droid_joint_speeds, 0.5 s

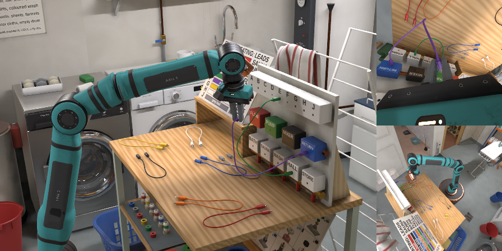R joints 34 8 69 13 96 -59, 655 -341 305, 22 12 -97, -46 89 1, 13. Camera -379 -1627 932, 50 78 -37, 83 -56 -4

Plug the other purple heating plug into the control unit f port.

[-0.09, 0.32, -0.61, -0.21, 0.11, 1.08, 1.00]
